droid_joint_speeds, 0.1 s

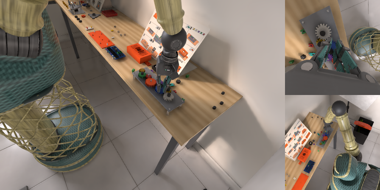R joints 154 14 -28 129 1 -22 95, 498 -481 103, -1 0 -100, -80 60 0, 15. Torso joints 563. Base. Camera 128 -789 568, 42 50 -75, 81 -58 7

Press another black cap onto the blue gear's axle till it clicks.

[0.00, 0.00, 0.00, 0.00, 0.00, 0.00, 0.00, 1.00, 0.000, 0.000, 0.000, 0.00]
